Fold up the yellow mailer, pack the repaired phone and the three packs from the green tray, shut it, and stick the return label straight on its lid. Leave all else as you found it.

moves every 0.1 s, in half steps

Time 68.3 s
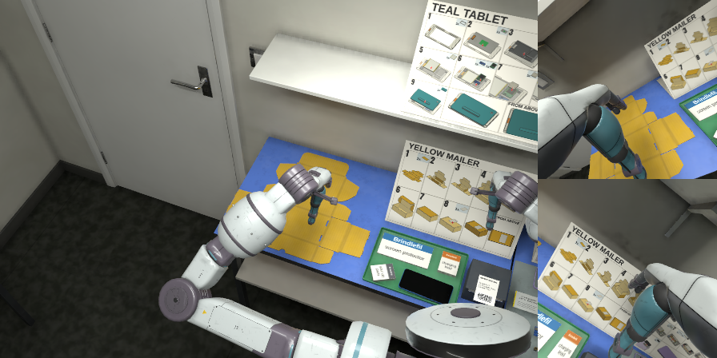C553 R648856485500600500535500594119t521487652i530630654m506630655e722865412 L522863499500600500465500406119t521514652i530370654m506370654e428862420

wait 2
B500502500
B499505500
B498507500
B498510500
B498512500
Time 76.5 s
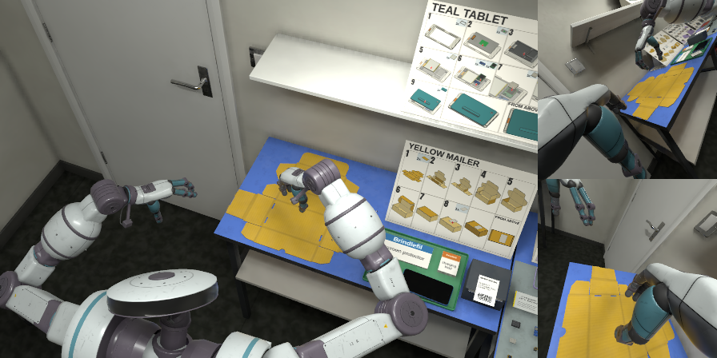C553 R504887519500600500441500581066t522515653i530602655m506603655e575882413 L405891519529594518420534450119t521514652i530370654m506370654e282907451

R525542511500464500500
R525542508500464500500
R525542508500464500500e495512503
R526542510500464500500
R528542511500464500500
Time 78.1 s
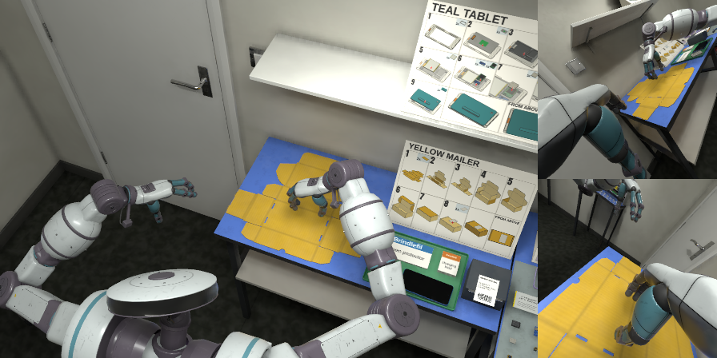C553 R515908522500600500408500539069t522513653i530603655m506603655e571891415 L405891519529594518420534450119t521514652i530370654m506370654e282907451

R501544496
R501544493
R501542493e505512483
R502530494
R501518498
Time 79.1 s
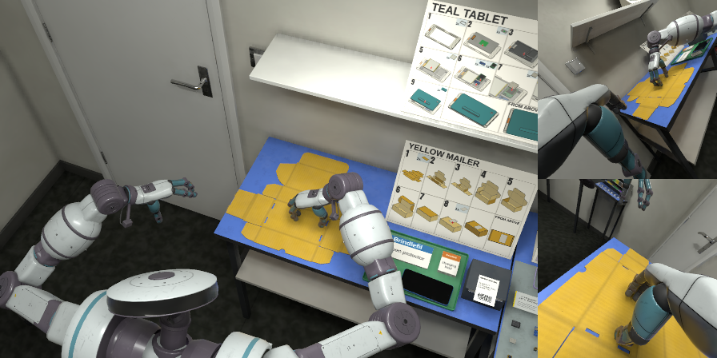C553 R515920521500600500408500540069t522513653i530603655m506603654e571896411 L405891519529594518420534450119t521514652i530370654m506370654e282907451

hold
hold
R486506501
R472508502
R463508502
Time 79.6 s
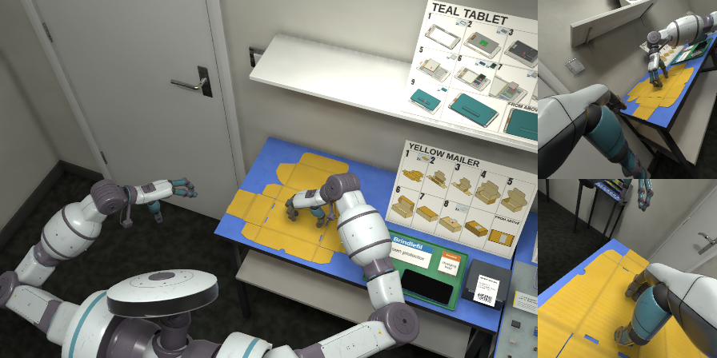C553 R512920521500600500408500540069t521512653i529601655m506602654e571896412 L405891519529594518420534450119t521514652i530370654m506370654e282907451

R463506502i501502500
R463506502i501503500m500502500
R462504504
R462504504i500503500
R463502505i500503500
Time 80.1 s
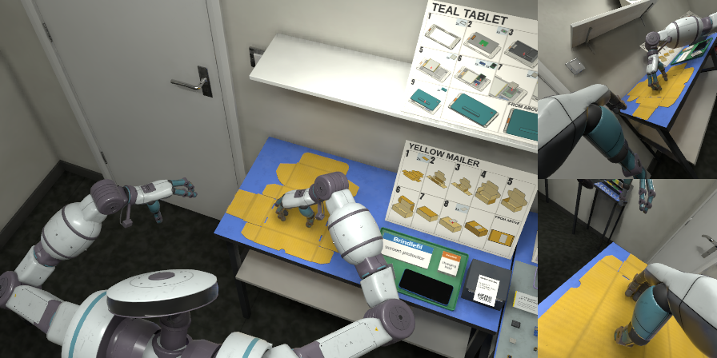C553 R503920521500600500408500540071t521512653i530603654m506603654e568897415 L405891519529594518420534450119t521514652i530370654m506370654e282907451

R463502505m500501501
R462502507
R462504507t500501500
R461504505i500499500
R461506505500500500500m500503501e491502513
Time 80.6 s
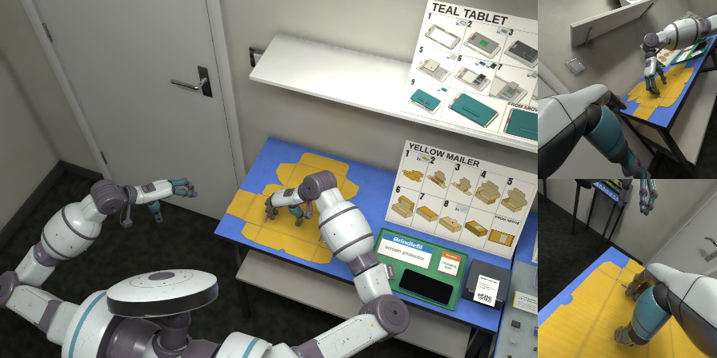C553 R494920523500600500408500540070t521513653i530604654m506601654e565899419 L405891519529594518420534450119t521514652i530370654m506370654e282907451

R459506504
R462506504m500505501
R460504503500500500500
R462506504m500506501
R461508505t500501500
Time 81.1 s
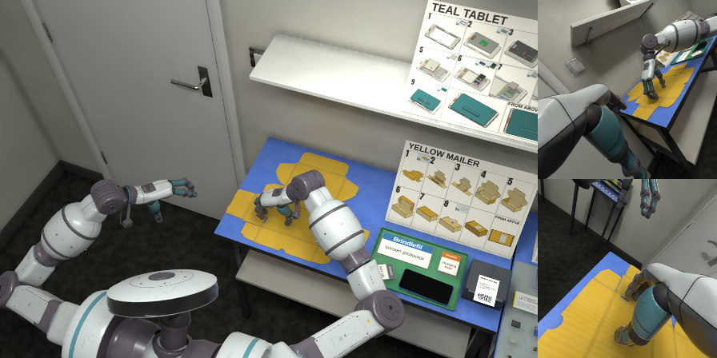C553 R485920524500600501408500540071t521512653i530603654m506604655e562899423 L405891519529594518420534450119t521514652i530370654m506370654e282907451

R462508504
R463508502499500502500
R465508504t501502500
R465506504m500503501
R462508504
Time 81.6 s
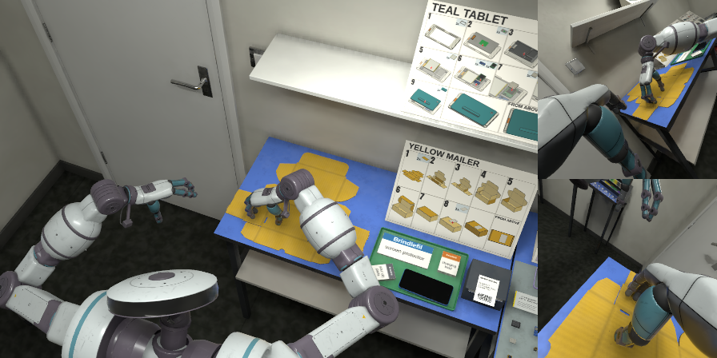C553 R477920524499600500408499540072t521511653i530603654m506604655e559900426 L405891519529594518420534450119t521514652i530370654m506370654e282907451

R460508503t501503500
R460508503
R463508502t501504500e488502511
R475508502m500502500
hold
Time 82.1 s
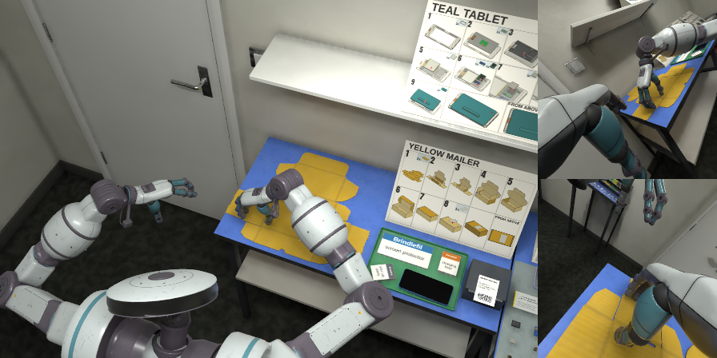C553 R469921525500600500408500540071t521512653i530603654m506604654e556900430 L405891519529594518420534450119t521514652i530370654m506370654e282907451

R496508499500500503500
R497508500t502503501
Rt502504501m500501501
R504502501t502500501i500503500m500502500
R518488500t502496500i500507500m500505500
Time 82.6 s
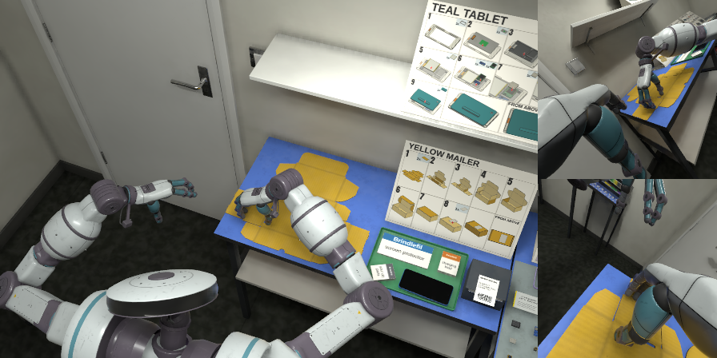C553 R469920525499600500408499540073t522513654i530605654m506606655e555900430 L405891519529594518420534450119t521514652i530370654m506370654e282907451

R533476499t502490500i500510500m500510499
R540464500t500486500i500511500m500511500
R544468501500506500500t499487500i500511500m500511500
R553480504500520500500
R561496506500530500500m500503500
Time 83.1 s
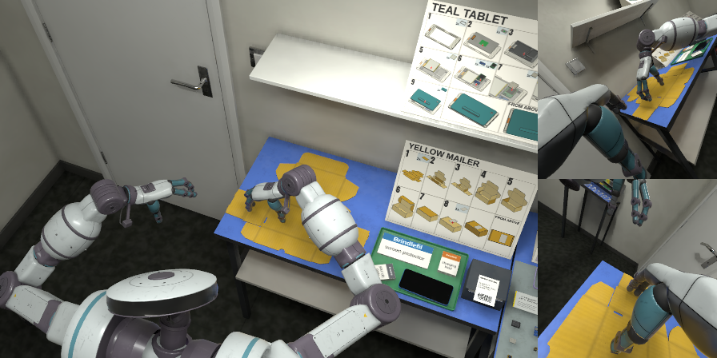C553 R480914525499600501412498548104t521496654i530620655m506621655e560897427 L405891519529594518420534450119t521514652i530370654m506370654e282907451

R566504507500534500500
R567502508500534500500e534490461
R564498506500536500500
R561496506501536498500
R560498507501534498500
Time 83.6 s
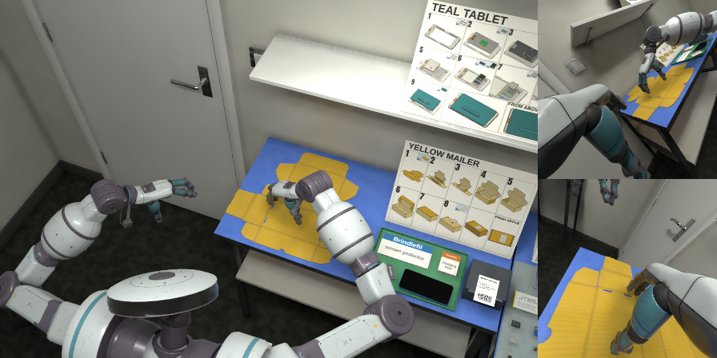C553 R497914527499600501431499572105t521495654i530621655m506621655e568896417 L405891519529594518420534450119t521514652i530370654m506370654e282907451

R563504507501534498500
R564504509500534500500
R566502507500534500500
R563500507500534500500
R563500507501534498500
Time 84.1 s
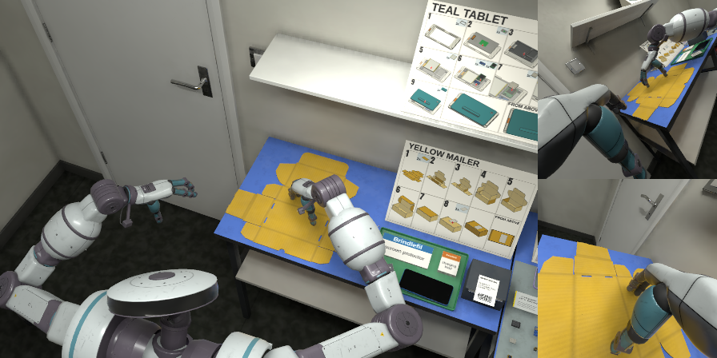C553 R513914529499600501455499589105t521495654i530621655m506621655e572895410 L405891519529594518420534450119t521514652i530370654m506370654e282907451

R563500510501534498500
R565502511501534498500
R566504510501534498500
R566502510501534498500e512490484
R563500510501534498500
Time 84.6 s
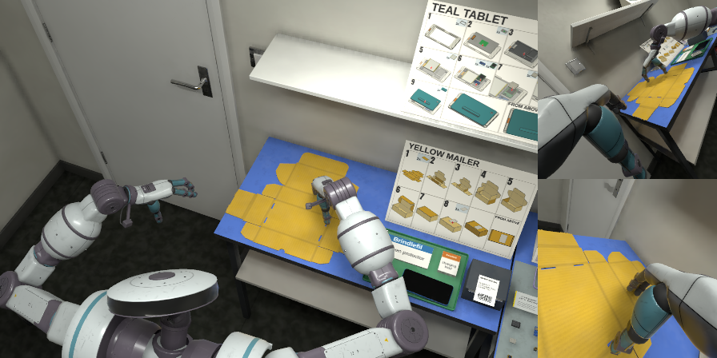C553 R529915532500600502483498599105t521495654i530621655m506621655e575894405 L405891519529594518420534450119t521514652i530370654m506370654e282907451

R563498510500536497500
R563500507498536499500
R564500506500534500500
R566502507501534498500
R566502507501534498500
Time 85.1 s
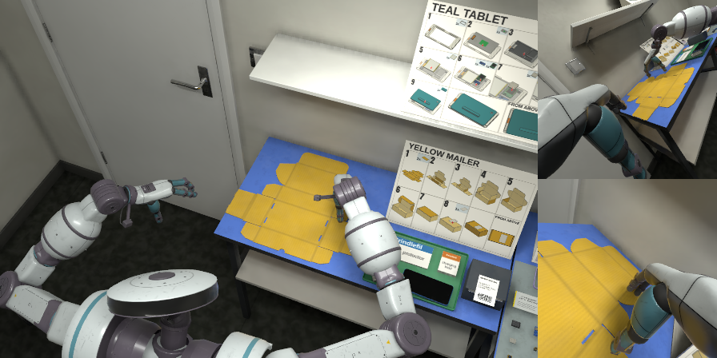C553 R545915534500600502514498599105t521495654i530621655m506621655e577893402 L405891519529594518420534450119t521514652i530370654m506370654e282907451

R566502510500534497500
R563500510500534497500e502490504
R560498510501534498500
R547502504501528498500
R524512500
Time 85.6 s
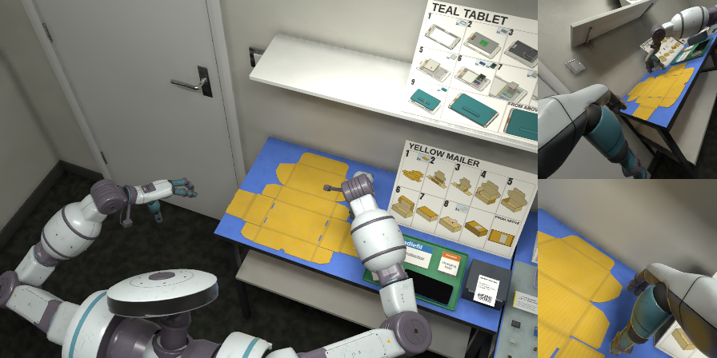C553 R559915536501600502540498592105t521495654i530621655m506621655e577891403 L405891519529594518420534450119t521514652i530370654m506370654e282907451

R506520500
R500520500498500499500
R500520500
R500520500
R500518500
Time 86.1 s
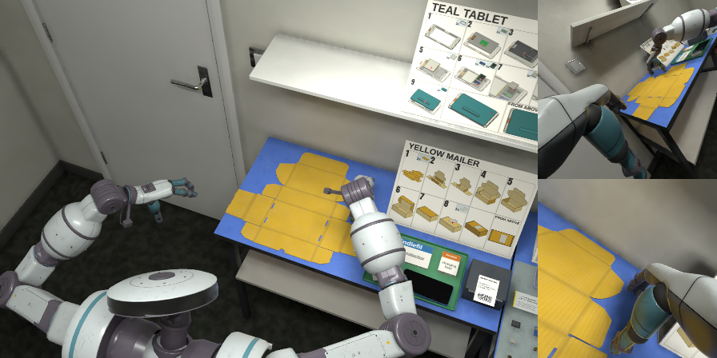C553 R560920536501600501540499592105t521495654i530621655m506621655e577893402 L405891519529594518420534450119t521514652i530370654m506370654e282907451

hold
hold
hold
R493500499
R490500499
R489500498
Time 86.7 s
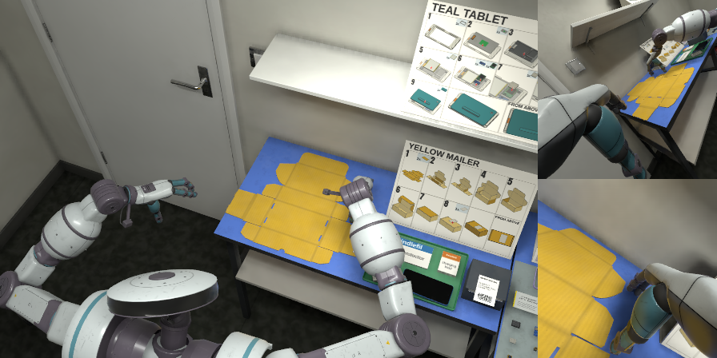C553 R559921536501600501540498592105t521495654i530621655m506621655e576894402 L405891519529594518420534450119t521514652i530370654m506370654e282907451

R490500496
R488502495499500502500
R488502495
R483500498
R480500501
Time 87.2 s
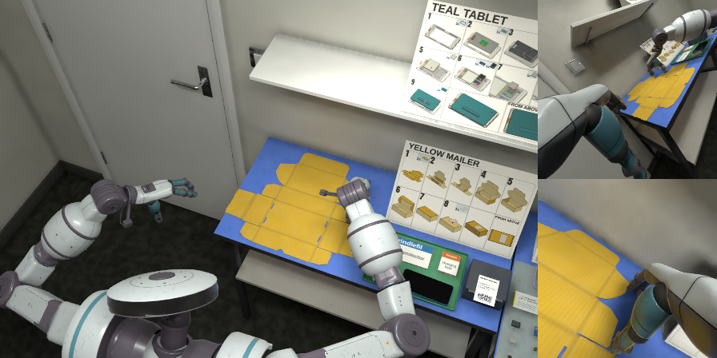C553 R556921535501600501540499592105t521496654i530621655m506621655e576895402 L405891519529594518420534450119t521514652i530370654m506370654e282907451

R476500503
R476500503
R476500503e496496510
R476500503t500499499
R476500503
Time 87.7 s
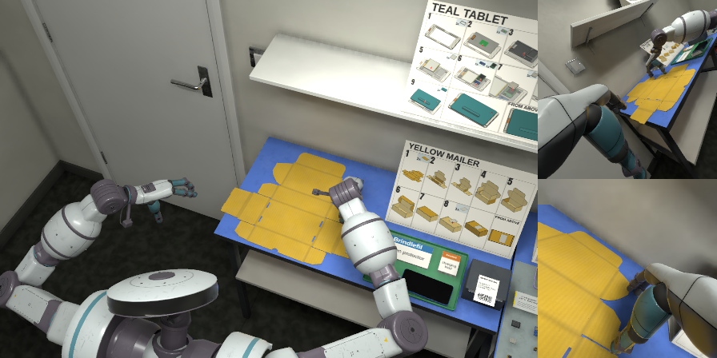C553 R550921535501600501540499592105t521496654i530621655m506621655e575895404 L405891519529594518420534450119t521514652i530370654m506370654e282907451

R479504503
R487502502
R494502500
Rt502500501
Rt502501501
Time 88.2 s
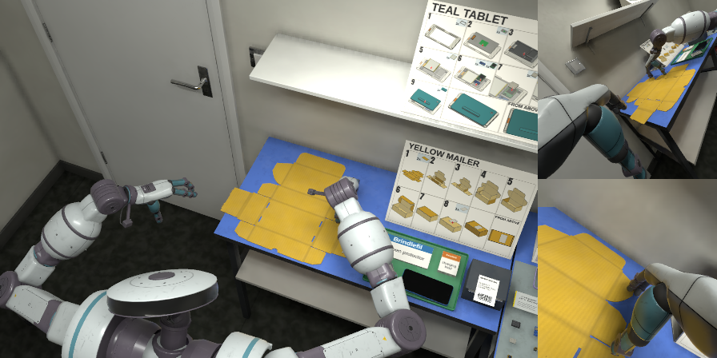C553 R547921536501600500540499592106t520495653i530621655m506621655e574895406 L405891519529594518420534450119t521514652i530370654m506370654e282907451

hold
R500484500t501505500i500496500m500497500 L501504508495498496500t500497501i500503501m500503500
R502454501t501508500i500493500m500493500 L503508521484494491500t500494501i500507501m500507500
R489442501501494498500t500510500i500490500m500490500 L503512532475492486500t500490501i500510501m500510500
R466462497500482500500t500511500i500489500m500489500 L504512535472490483500t500489501i500510500m500511500
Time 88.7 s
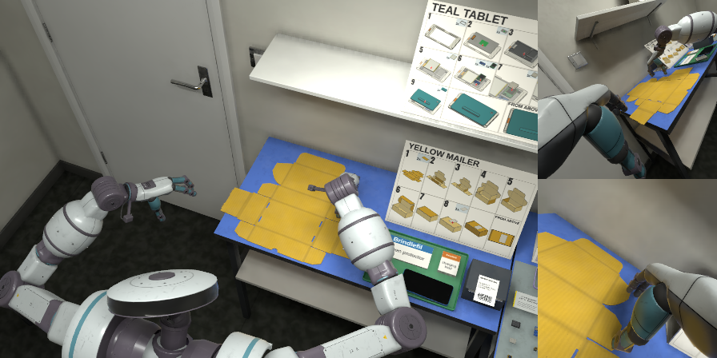C553 R547914536501600501539499592091t522503654i530614655m506614655e574893407 L405892522533594510424533444110t522507653i530378655m506376654e284909452

R444490494500470500500t500510500i500489500m500489500 L504514535472488483500t500489500i500510500m500511500
R440500493500466500500t500508500i500494500m500497500e501500498 L504514535474488485500t500489500i500510500m500511500
R440500493500464500500t500498500i500499500m500499500 L504514535474488485500t500490500i500510500m500511500
R441500491499464502500t500499500i500499500m500498500 L504512535474488485500t500490500i500511500m500511500
R440498493500466503500t500501500i500498500m500499500 L504512535472488483500t500489500i500511500m500511500
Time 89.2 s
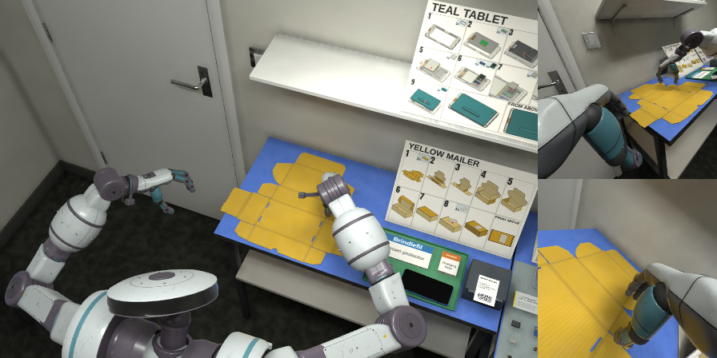C553 R532913534501600501511499599076t522510654i530605655m506606655e574893407 L407895530546588492434527430077t522491654i530394655m506393654e289914455

R440498493499466502500t500512500i500491500m500496500 L504514535474490485500t500490500i500511500m500511500
R442498494499466502500t500500499i500499500m500499500 L505516534474490485500t500491500i500511500m500512500
R442498494499466502500t500499500 L504516535474488485500t500491500i500505500m500505500
R440498493500466503500t500496500e494498510 L504516535472488483500t500493500i500505500m500505500
R438496491502464501500 L504518535472488483500t500499500i500504500m500502500
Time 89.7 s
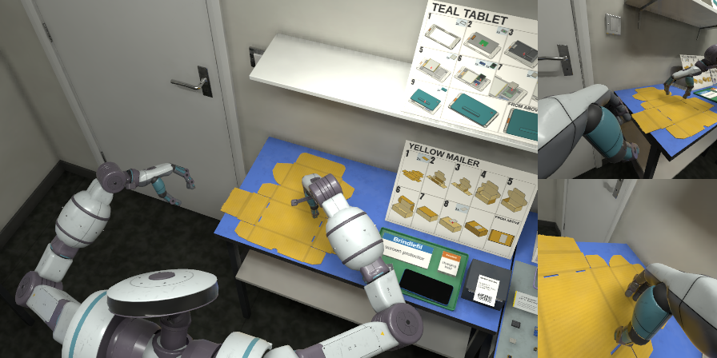C553 R517912532501600500482500598070t521512653i530602655m506604655e573894410 L408899538559577476445517419050t522477654i530407655m506407654e295919457

R438494491500464500500 L505516534474488485500t500492498i500510498m500506499
R440498493499466502500 L506516535474488485500t500499500i500501500m500501500
R442496494499466502500 L506514535474488485500t500496500i500501500m500501500
R440496495499466502500 L505516534472488486500t500502501i500496501m500499501
R439496494499466502500 L507518528471488491500m500499500
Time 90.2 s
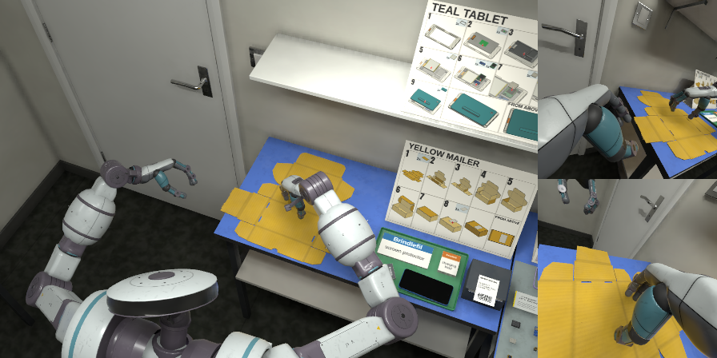C553 R502911530501600501453500588070t521512654i530603655m506604655e569894415 L410902546571561466454503411042t522473653i530411655m506410654e301924459

R438496491499466502500 L511516521470486498500
R438496491499466502500 L518516513469486505500
R440496490499466502500 L517516507469486508500
R440498490499466502500 L517516507469486508500
R440500490500466500500e479500530 L518514510469486508500
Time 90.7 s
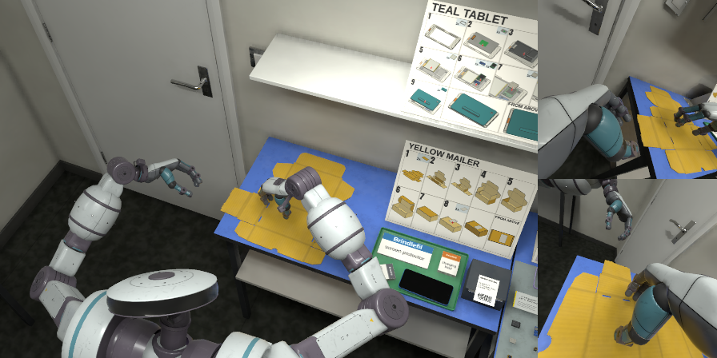C553 R486910528500600500429500570070t521512654i530603655m506604655e564895423 L414906550575552459465478409045t522474654i530410655m506409654e303922463

R440500493500466500500 L518512513469486508500
R443500492499466502500 L518516513468486509500
R443498492499466502500 L518516510468488509500
R443496492499466502500 L518516510469488508500
R451496495500472500500 L516514509469486508500
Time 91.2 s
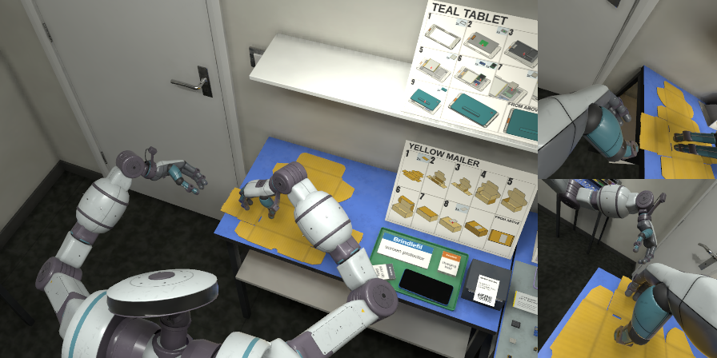C553 R472910526500600500411500546070t521512654i530603655m506604655e557896431 L419909552577545454477451416045t522474654i530410655m506409654e308919470

L516514509469486508500
R493500499 L516514509469486508500
L517516507469488508500
L516516509468488509500
L515516510466486508500
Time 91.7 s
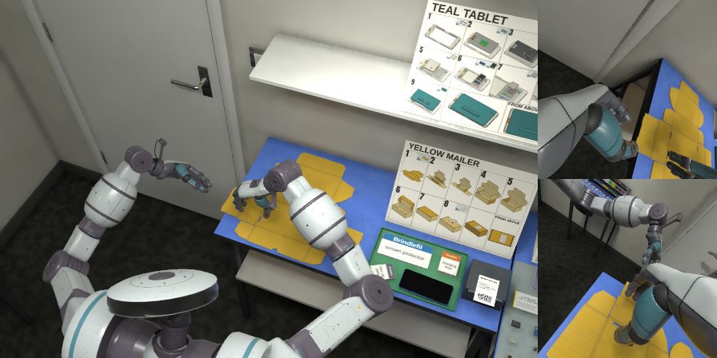C553 R468910525500600500409500541070t522512654i530603655m506604655e555896433 L423913554579536451490428431045t522474654i530410655m506409654e313918475

L515516510468486509500
L518516510469486508500
L518514510469488508500
L518516510469488508500
L516516509468488509500
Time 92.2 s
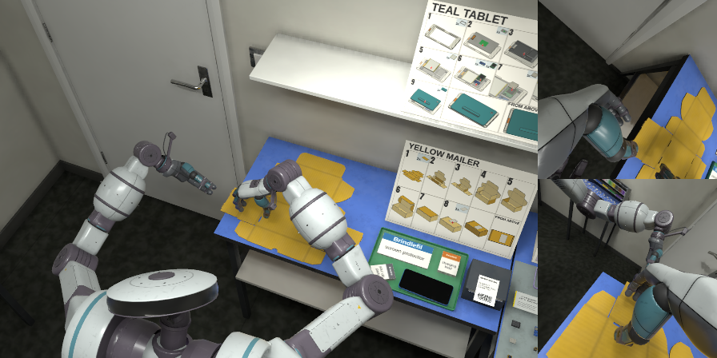C553 R468910525500600500409500541070t522512654i530603655m506604655e555896433 L427916557583528452502412453045t522474654i530410655m506409654e320917481

L517516507468486509500
L516516509469486508500
L516516509469488508500
L516516509468488506500
L516518509466486508500
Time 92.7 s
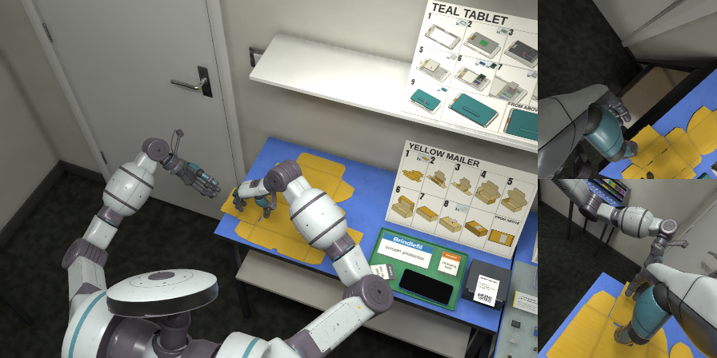C553 R468910525500600500409500541070t522512654i530603655m506604655e555896433 L431920559587520455512403480045t522474654i530410655m506409654e328916485

L515514508475490507500
hold
hold
L498500499500500500500
hold
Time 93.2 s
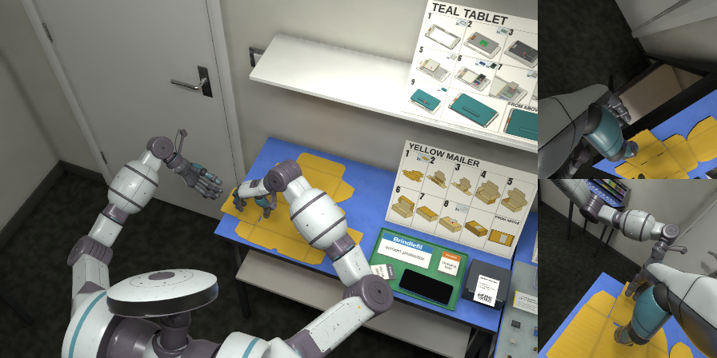C553 R468910525500600500409500541070t522512654i530603655m506604655e555896433 L433921560588517457515402492045t522474654i530410655m506409654e331916487

L503502500
L517502493
L529502485
L540502479500498500500
L541502478
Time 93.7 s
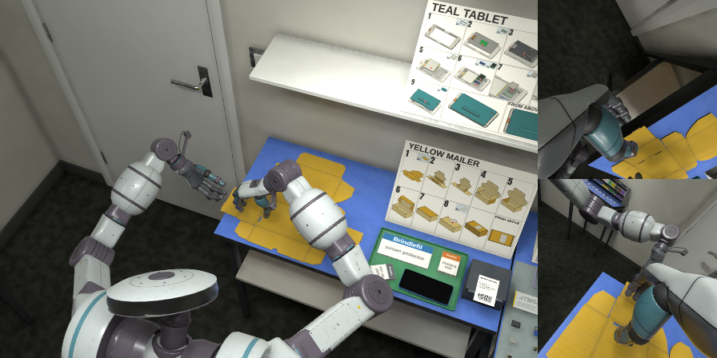C553 R468910525500600500409500541070t522512654i530603655m506604655e555896433 L438922558589517457515402492045t522474654i530410655m506409654e333917487

L540502479
L537502482
L525502490
hold
L500498500
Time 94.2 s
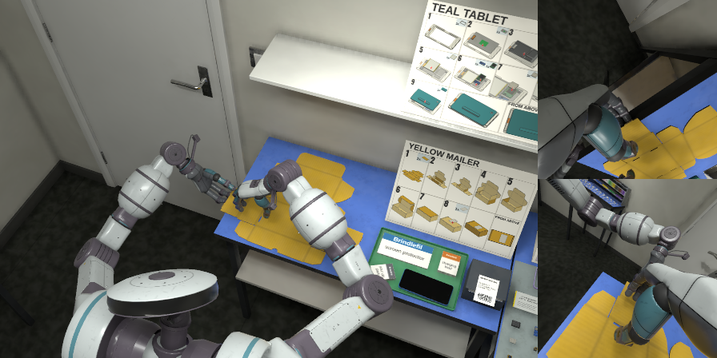C553 R468910525500600500409500541070t522512654i530603655m506604655e555896433 L445922554589517458516402492045t522474654i530410655m506409654e336920487

hold
hold
Lt500495500i500504500m500503500
L500498500t500494500i500506500m500505500
L500496500t500494500
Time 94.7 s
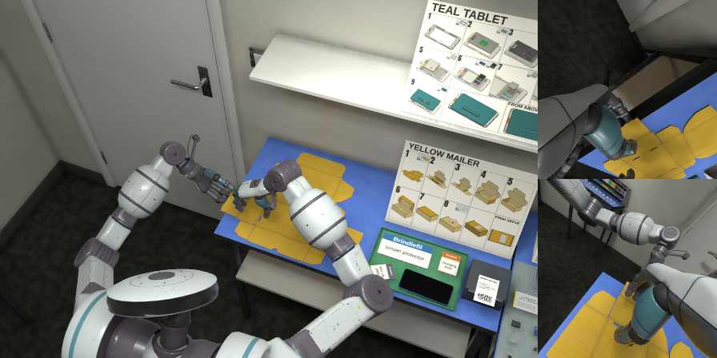C553 R468910525500600500409500541070t522512654i530603655m506604655e555896433 L445922554589517458515401492036t522470654i530414655m506412654e336920487

Lt500495500i500506500m500505500
L503496500t500495500i500506500m500505500
L504494501t500495500i500506500
L506494500t500495500i500507500m500505500
L507494498t499495499i500507499m500505500
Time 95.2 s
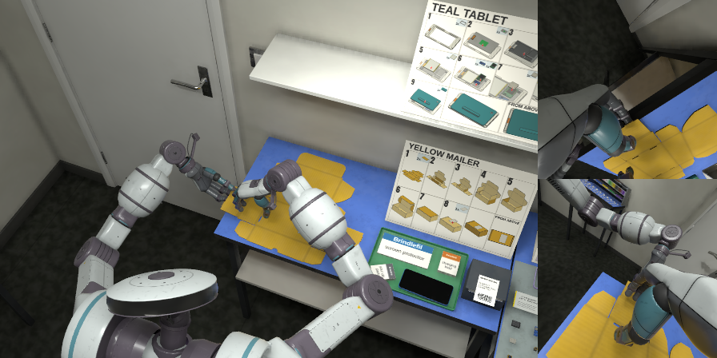C553 R468910525500600500409500541070t522512654i530603655m506604655e555896433 L445921555589518458516402492023t522463654i530420656m506419654e336919487

L510494495t499495500i500508499m500505500
L511492494t500496500i500509499m500505500
Lt500497500m500505500
Lt500495500i500510499m500505500
Li500512498m500505500
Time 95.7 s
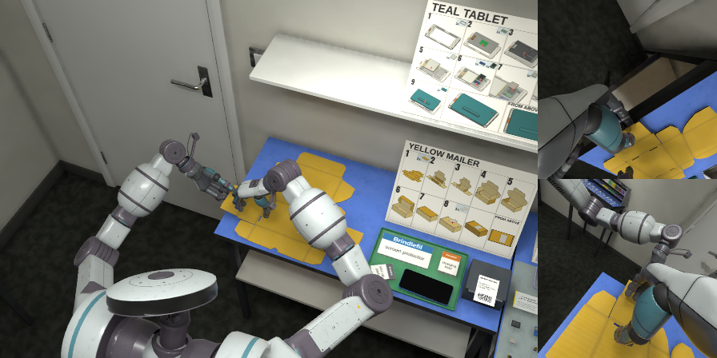C553 R468910525500600500409500541070t522512654i530603655m506604655e555896433 L445920555589518458517402492012t521457653i530421657m506426655e336919487

Lt500496500i500513498m500505500
Lt500495500i500514498m500505500
Lm500506500
L510492495t500495500i500512497m500506500
L507490498t500498499i500513496m500501499
